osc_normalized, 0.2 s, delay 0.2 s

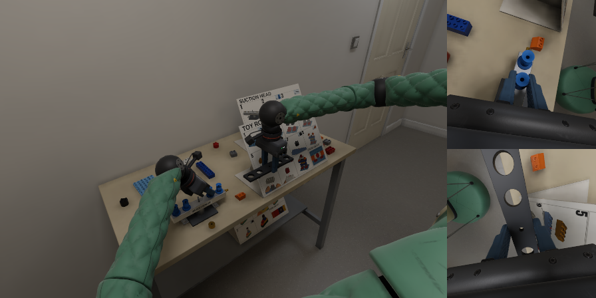R 644 -51 147, 0 0 -100, 100 -8 0, 39. L 747 158 89, 0 -63 -78, -100 -1 0, 19. Base. Camera 183 506 660, 68 -52 -52, -63 -77 -6

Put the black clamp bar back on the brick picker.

[0.002, -0.001, -0.001, 0.000, 0.000, 0.000, 1.00, 0.002, 0.001, -0.012, 0.000, 0.006, -0.002, 1.00, -0.002, 0.000, 0.001]
